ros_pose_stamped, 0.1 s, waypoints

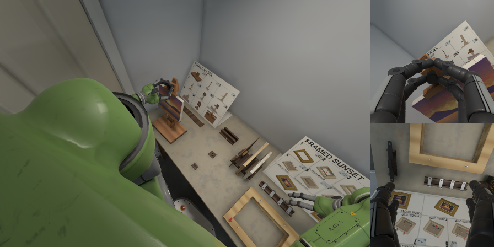R 436 -303 181, 0 0 -100, 0 100 0, 126, tips 18 -74 147, 18 74 147, -18 74 147, -18 -74 147. L 456 486 362, 98 -10 -18, -19 -71 -68, 0, tips 19 9 143, 18 -5 142, -18 -17 146, -18 18 146. Base. Head 42 55. Camera 86 48 853, 42 38 -82, 66 -75 0
right_pose: {position: {x: 0.4361, y: -0.3032, z: 0.1813}, orientation: {x: 0.000, y: -1.000, z: 0.000, w: 0.001}}
right_gripper: {position: 0.1261}
right_thumb: {thumb_x: 0.0184, thumb_y: -0.0738, thumb_z: 0.1467}
right_index: {index_x: 0.0184, index_y: 0.0737, index_z: 0.1467}
right_middle: {middle_x: -0.0184, middle_y: 0.0737, middle_z: 0.1467}
right_ring: {ring_x: -0.0184, ring_y: -0.0736, ring_z: 0.1467}
left_pose: {position: {x: 0.4559, y: 0.4860, z: 0.3617}, orientation: {x: -0.697, y: 0.320, z: -0.608, w: 0.208}}
left_gripper: {position: 0.0000}
left_thumb: {thumb_x: 0.0188, thumb_y: 0.0090, thumb_z: 0.1432}
left_index: {index_x: 0.0184, index_y: -0.0047, index_z: 0.1415}
left_middle: {middle_x: -0.0184, middle_y: -0.0173, middle_z: 0.1458}
left_ring: {ring_x: -0.0184, ring_y: 0.0176, ring_z: 0.1457}
base: {forward: 0.0000, left: 0.0000, turn_left: 0.000}
head: {pan: 0.726, tilt: 0.965}

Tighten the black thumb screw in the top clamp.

right_pose: {position: {x: 0.4360, y: -0.3030, z: 0.1813}, orientation: {x: 0.000, y: -1.000, z: 0.000, w: 0.000}}
right_index: {index_x: 0.0184, index_y: 0.0736, index_z: 0.1467}
left_pose: {position: {x: 0.4516, y: 0.4849, z: 0.3617}, orientation: {x: -0.687, y: 0.338, z: -0.603, w: 0.224}}
left_gripper: {position: 0.0193}
left_thumb: {thumb_x: 0.0188, thumb_y: 0.0202, thumb_z: 0.1464}
left_index: {index_x: 0.0184, index_y: -0.0195, index_z: 0.1462}
left_middle: {middle_x: -0.0184, middle_y: -0.0190, middle_z: 0.1464}
left_ring: {ring_x: -0.0184, ring_y: 0.0195, ring_z: 0.1461}
base: {forward: 0.0001, left: 0.0004, turn_left: 0.000}
head: {pan: 0.715, tilt: 0.966}
